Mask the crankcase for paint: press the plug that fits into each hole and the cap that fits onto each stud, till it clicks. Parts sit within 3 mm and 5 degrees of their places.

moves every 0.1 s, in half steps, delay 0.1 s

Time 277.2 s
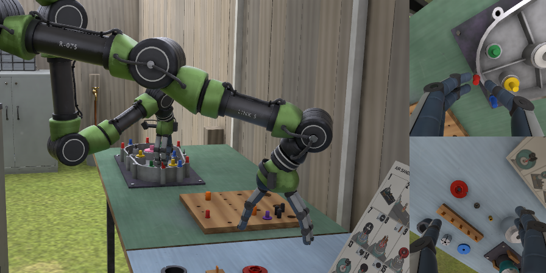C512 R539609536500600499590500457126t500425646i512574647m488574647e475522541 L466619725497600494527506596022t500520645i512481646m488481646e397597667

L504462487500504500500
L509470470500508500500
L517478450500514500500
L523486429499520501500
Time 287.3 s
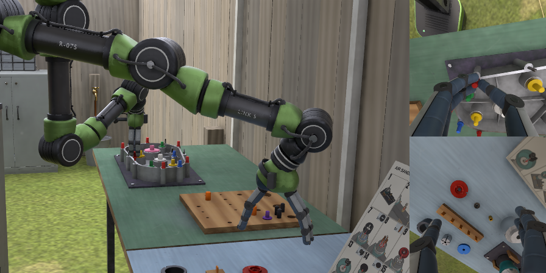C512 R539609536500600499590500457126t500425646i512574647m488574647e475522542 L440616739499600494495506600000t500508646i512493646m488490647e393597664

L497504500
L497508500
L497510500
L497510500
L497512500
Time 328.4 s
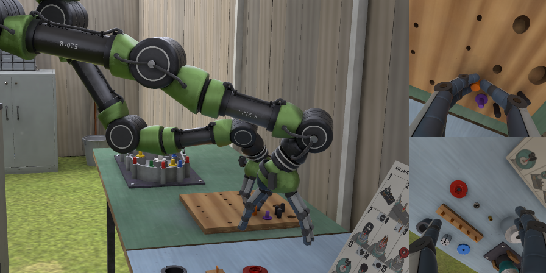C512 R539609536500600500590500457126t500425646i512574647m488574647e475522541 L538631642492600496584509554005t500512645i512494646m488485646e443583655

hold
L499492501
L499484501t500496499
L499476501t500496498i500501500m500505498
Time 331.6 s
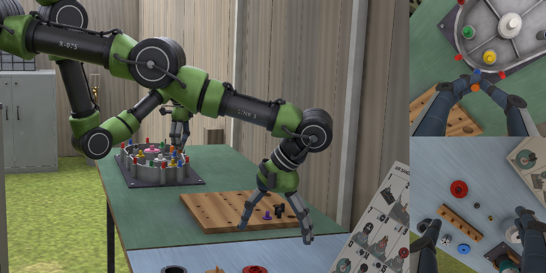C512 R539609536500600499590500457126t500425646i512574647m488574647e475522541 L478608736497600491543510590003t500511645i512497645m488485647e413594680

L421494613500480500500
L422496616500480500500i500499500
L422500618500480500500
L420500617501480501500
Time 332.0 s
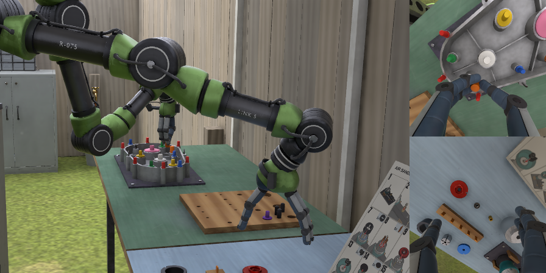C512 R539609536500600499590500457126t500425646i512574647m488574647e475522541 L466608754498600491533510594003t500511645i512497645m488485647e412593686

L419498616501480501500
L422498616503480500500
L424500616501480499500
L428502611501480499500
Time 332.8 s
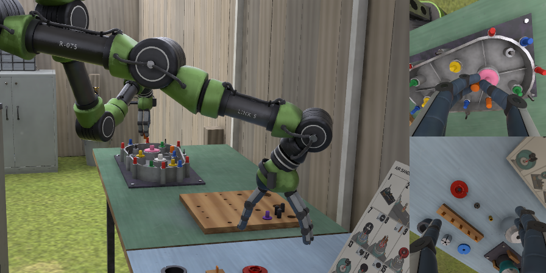C512 R539609536500600499590500457126t500425646i512574647m488574647e475522541 L442609792500599490511510599003t500510645i512496645m488485647e411586706

L453506565503490500500
L459508555503492500500
L467510546500492500500
L476512538500494500500
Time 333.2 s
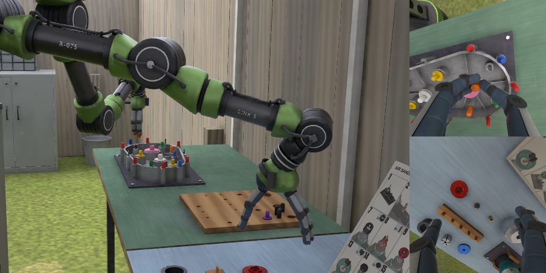C512 R539609536500600499590500457126t500425646i512574647m488574647e475522541 L434611803501600490504510599003t500510645i512496645m488485646e409583714

L482514527500494500500
L488516516
L493516507
L496514502
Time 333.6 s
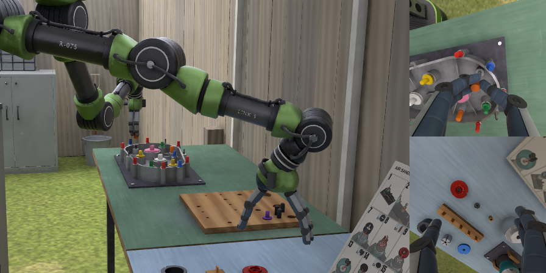C512 R539609536500600499590500457126t500425646i512574647m488574647e474522541 L431613809501599490501510599003t500510645i512496645m488485646e408581717

L497512500
L499508499
L497506497
hold
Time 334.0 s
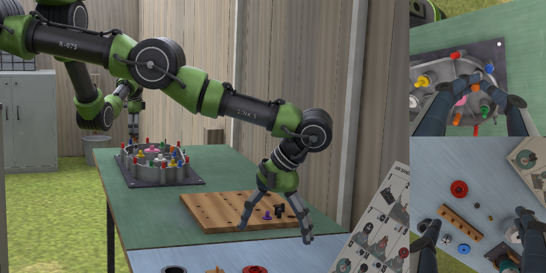C512 R539609536500600499590500457126t500425646i512574647m488574647e474522541 L431616809501600490501510600003t500510645i512496645m488485646e408581717

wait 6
L497498497
hold
hold
L497498497
hold
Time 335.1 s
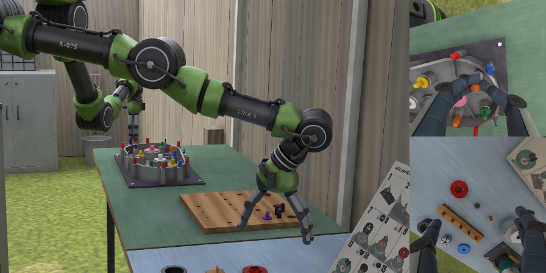C512 R539609536500600499590500457126t500425646i512574647m488574647e474522541 L430616809501600490501510600003t500510645i512496645m488485646e408581716

L496500499
L497502500
L497504500
L497506500
L497506500
L497508497
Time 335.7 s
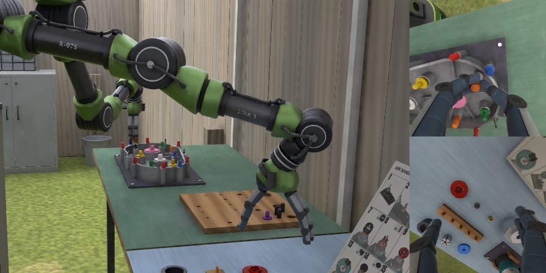C512 R539609536500600499590500457126t500425646i512574647m488574647e474522541 L430617809501600490501510600003t500510645i512496645m488485646e408581716

L499508499
L500508497
L499506499t500495498i500499501
hold
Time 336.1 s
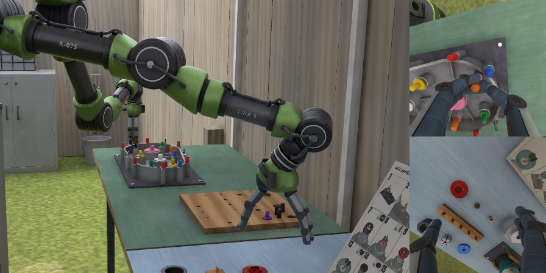C512 R539609536500600499590500457126t500425646i512574647m488574647e474522541 L430619809501600490501510600003t500510645i512496645m488485646e408581716

hold
Lt500496499m500508497
Lt500498499i500499500m500505498
L499500499t500499500m500505499
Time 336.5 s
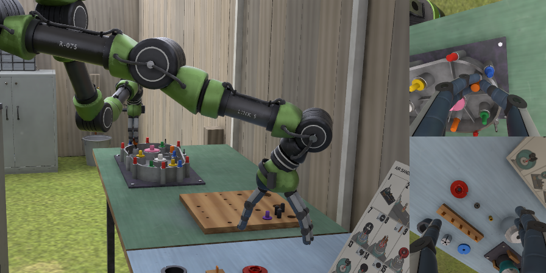C512 R539609536500600499590500457126t500425646i512574647m488574647e474522541 L430619809501600490501510600003t500511645i512495646m488485646e408581716

hold
hold
Li500501500
hold
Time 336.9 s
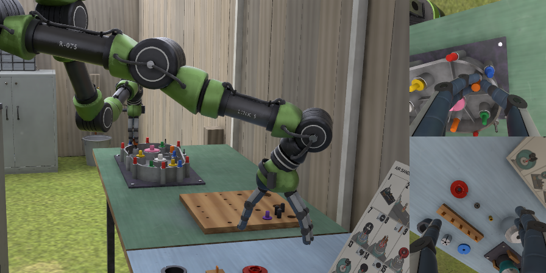C512 R539609536500600499590500457126t500425646i512574647m488574647e475522541 L430619809501600490501510600005t500512646i512495646m488485647e408581716

hold
L499500499
L499502499
L500506497
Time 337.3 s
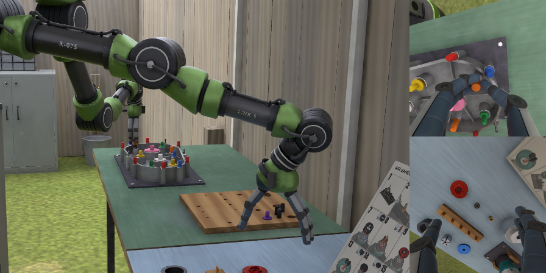C512 R539609536500600499590500457126t500425646i512574647m488574647e475522541 L430619809501600490501510600005t500512646i512495646m488486647e408581716

L500508497
L500510497
L499510499
L499508499
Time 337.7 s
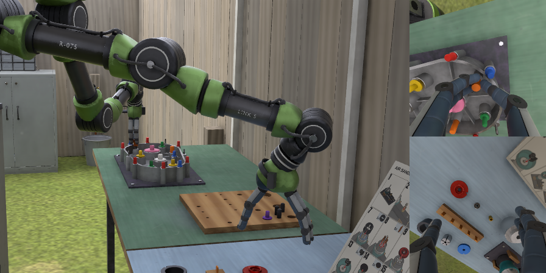C512 R539609536500600499590500457126t500425646i512574647m488574647e475522541 L431621809501600490501510600005t500512646i512495646m488486647e408582716

L499506499
L499506499
hold
L497504497
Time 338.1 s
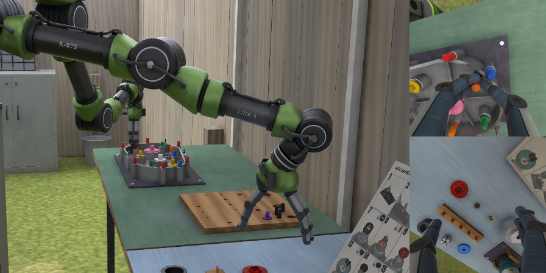C512 R539609536500600499590500457126t500425646i512574647m488574647e475522541 L431622809501600490501510600005t500512646i512495646m488486647e408582715

hold
hold
hold
hold
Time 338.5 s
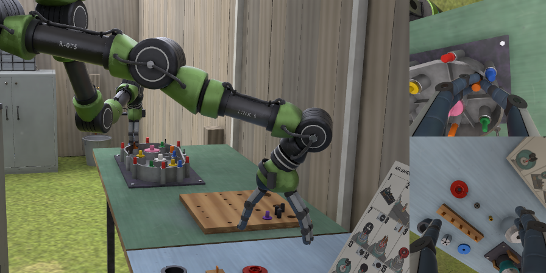C512 R539609536500600499590500457126t500425646i512574647m488574647e475522541 L431623809501600490501510600005t500512646i512495646m488486647e408582715

L499500499t500496498
L499504499
L499508499m500505498
L499510499t500497499
L499510499t500497499i500501499
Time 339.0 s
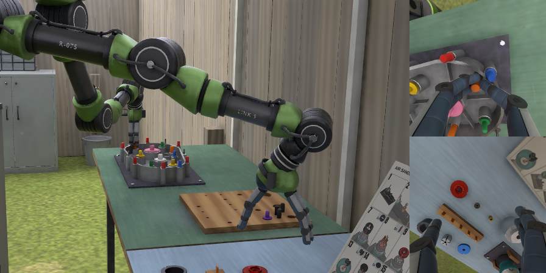C512 R539609536500600499590500457126t500425646i512574647m488574647e474522541 L431624809501600490501510600004t500511645i512495646m488485647e408582715

L499510499t500496499i500502499m500507498
L499510499
Lt500495498i500503499m500509497
Lt500494498m500510496
Lt500494498i500504499m500511496
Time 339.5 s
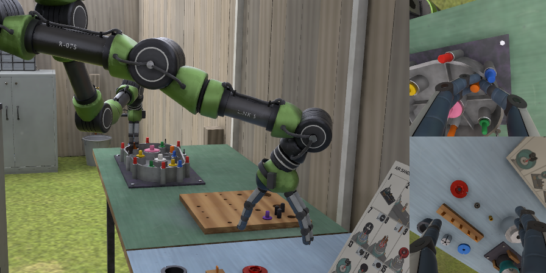C512 R539609536500600499590500457126t500425646i512574647m488574647e475522542 L431624809501600491501509600002t500510644i512497645m488485646e408582715

hold
Li500503499
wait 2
L497502497
L497498497
L497496497
L498494496
L498494496
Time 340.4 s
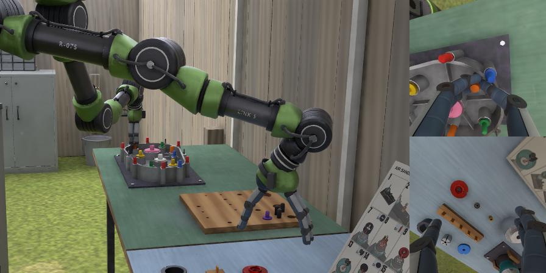C512 R539609536500600499590500457126t500425646i512574647m488574647e475522541 L431624809501600490501510600002t500510645i512498645m488485646e408582715

hold
Li500500499m500511496
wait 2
Lt500496499m500505498
Lt500499500i500500501m500499500
Lt500502500i500499501m500498500
Lt500503500i500497501m500497500
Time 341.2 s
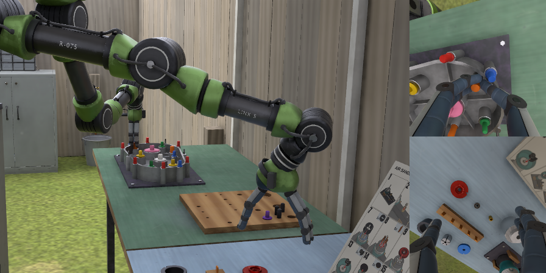C512 R539609536500600499590500457126t500425646i512574647m488574647e475522541 L431624809501600490501510600003t500511645i512498644m488485647e408582715

Lt500504500i500495500m500496500
Lt500504500m500497500
Lt500504500i500495500m500501500
L497496500t500504501m500504500
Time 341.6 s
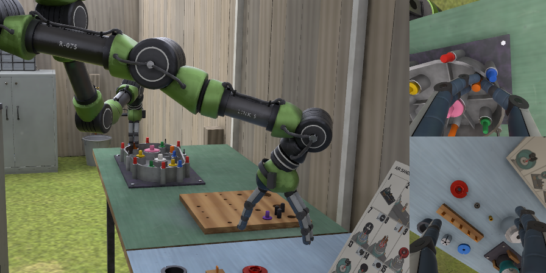C512 R539609536500600499590500457126t500425646i512574647m488574647e474522541 L431624809501599490501510599008t500513645i512495644m488481647e408582715

Lt500504501
Lt500505501m500502500
Li500501501
Lt500505501i500501500
Lt500505501i500501500
Lt500506501
hold
L496490502
L496484502t500506502
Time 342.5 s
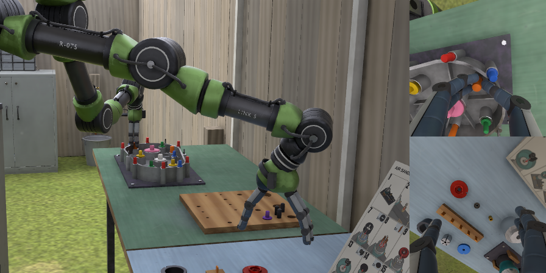C512 R539609536500600499590500457126t500425646i512574647m488574647e475522541 L431624809501599490501510599008t500514644i512493645m488485647e408582715

L494474503t500506502
L494468500
L494462500t500502501
L498458496t500497500i500497501
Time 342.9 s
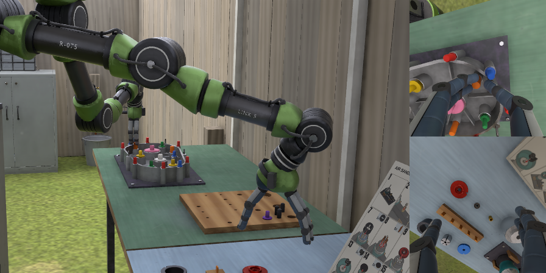C512 R539609536500600499590500457126t500425646i512574647m488574647e475522542 L431621809501600490501510600014t500520646i512493645m488484647e408582716

L509460484500504500500t500496499i500493501
L520464467500506500500i500492501
L534474447500510500500i500494501
L544482429500514500500
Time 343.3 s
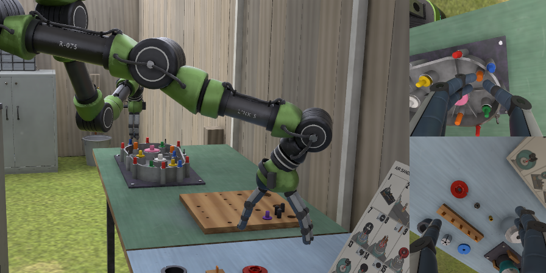C512 R539609536500600499590500457126t500425646i512574647m488574647e475522541 L432615807501600490502510600014t500517645i512488646m488484647e408582715

L558488415500518500500i500498501
L566492403500520500500
L575494394500520500500
L577496389500520500500
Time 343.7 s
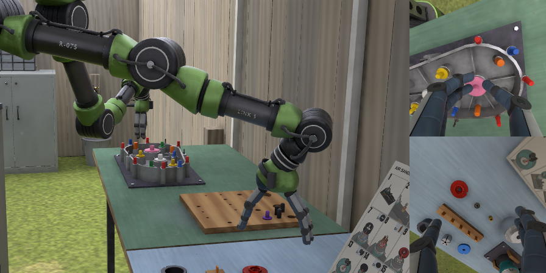C512 R539609536500600499590500457126t500425646i512574647m488574647e474522541 L441612795500600491511509599015t500517645i512485647m488484647e410586707

L577496389499522499500
L576496390499522499500
L574494392499522499500
L574496389500522500500
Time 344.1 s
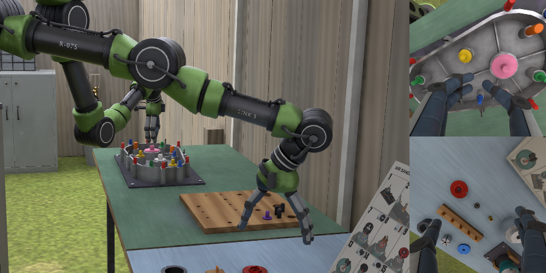C512 R539609536500600499590500457126t500425646i512574647m488574647e475522541 L454612777499600491523509597015t500517645i512485647m488484647e412590697

L573496390500522500500
L572498392500522500500
L574498392499522499500
L577496389499522499500
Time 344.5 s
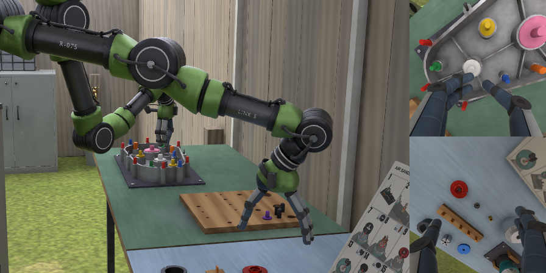C512 R539609536500600499590500457126t500425646i512574647m488574647e475522542 L466612760497600492534508594015t500517645i512485647m488484647e412593688

L579494387499522499500
L579494387500522500500
L580496386500522500500
L580498386500522500500
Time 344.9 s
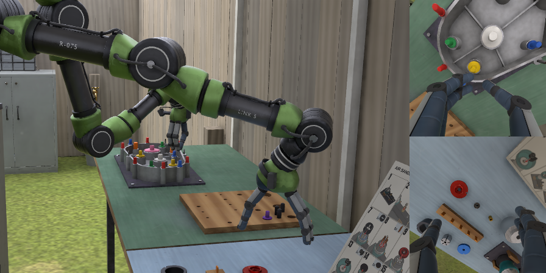C512 R539609536500600499590500457126t500425646i512574647m488574647e475522542 L479611742496600493546508588015t500517645i512485647m488484647e414594682

L579496390499520499500
L576494393499522499500
L575496394499522499500
L576498393499522499500
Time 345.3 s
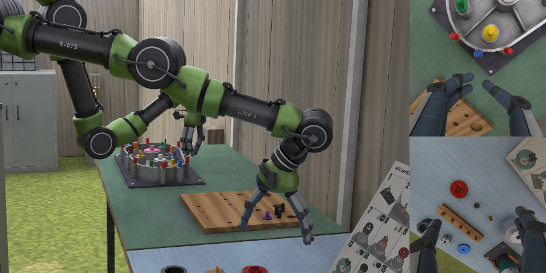C512 R539609536500600499590500457126t500425646i512574647m488574647e475522542 L492611724495600494556508582015t500517645i512485647m488484647e417594678

L577500391499522499500
L577502391500522500500
L574502392500522500500
L573500393500522500500
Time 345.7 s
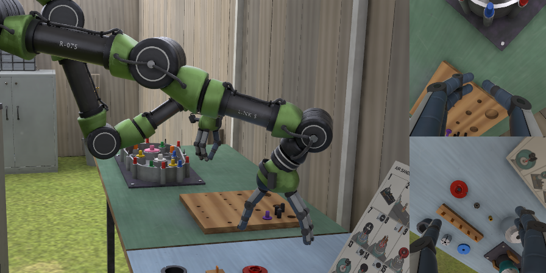C512 R539609536500600499590500457126t500425646i512574647m488574647e475522542 L505611706494600494566508575015t500517645i512485647m488484647e422592674

L574502392499522499500
L579502393499522499500
L581500390499522499500
L584496387500520500500
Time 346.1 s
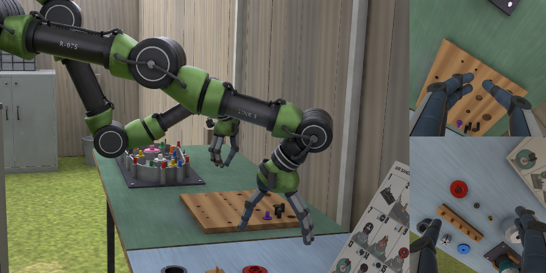C512 R539609536500600499590500457126t500425646i512574647m488574647e475522542 L518612689493600495575508566015t500517645i512485647m488484647e430590670

L581496387500520500500
L579500387499522499500
L574506389499522499500
L573508390499522499500
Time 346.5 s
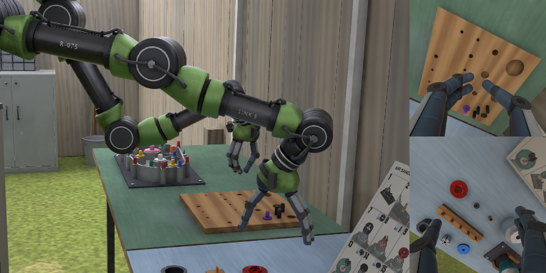C512 R539609536500600499590500457126t500425646i512574647m488574647e475522542 L532612671492600496582509556015t500517645i512485647m488484647e441585665

L569508395499520499500
L566506400499520499500
L561508409500518497500
L555510418500516497500
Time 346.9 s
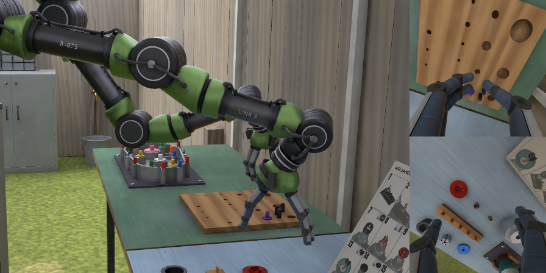C512 R539609536500600499590500457126t500425646i512574647m488574647e475522541 L544613653491600497588509546015t500517645i512485647m488484647e450579658

L549514431501514499500
L541516442500512500500
L531520455499510499500
L523524467499506499500
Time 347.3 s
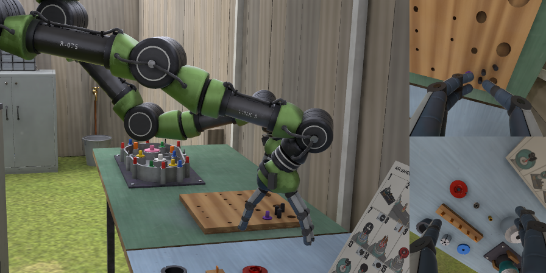C512 R539609536500600499590500457126t500425646i512574647m488574647e475522541 L553616641491600498592509538015t500517645i512485647m488484647e457572653

L512528478499504499500
L504530490
L500528497
L499522501
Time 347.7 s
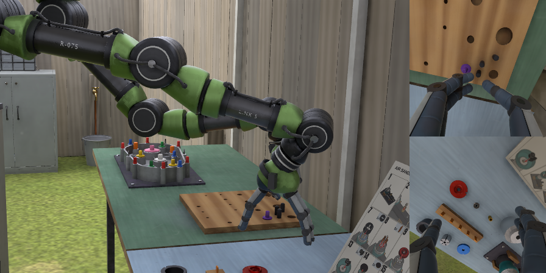C512 R539609536500600500590500457126t500425646i512574647m488574647e475522541 L556620636491600498593509536015t500517645i512485647m488484647e460569651

L499516501
L497512503
L497508503
L496504502
